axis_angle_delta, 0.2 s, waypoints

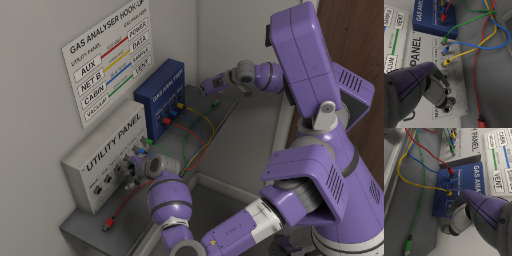R 547 -322 131, 50 -45 -74, 65 76 -2, 14, tips 16 26 125, 15 67 125, 6 43 74, -10 40 66. L 581 214 121, 51 42 -75, -61 79 2, 17, tips 15 -24 125, 15 -70 125, 6 -43 74, -10 -40 66. Base. Camera 23 821 1108, 34 -65 -68, -89 -46 0

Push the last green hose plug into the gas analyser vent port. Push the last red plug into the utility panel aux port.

right position: -0.1 -2.6 -1.3; rotation: -0.02 -0.01 -1.00 14.8; gripper: 1.4; thumb: 0.1 0.1 -0.1; index: 0.0 0.0 0.0; middle: 0.0 0.0 0.0; ring: 0.0 0.0 0.0
left position: 0.3 2.6 -1.6; rotation: 0.05 -0.02 1.00 14.2; gripper: 1.8; thumb: 0.0 0.0 0.0; index: 0.0 0.0 0.0; middle: 0.0 0.0 0.0; ring: 0.0 0.0 0.0
base: 0.0 0.0 0.0
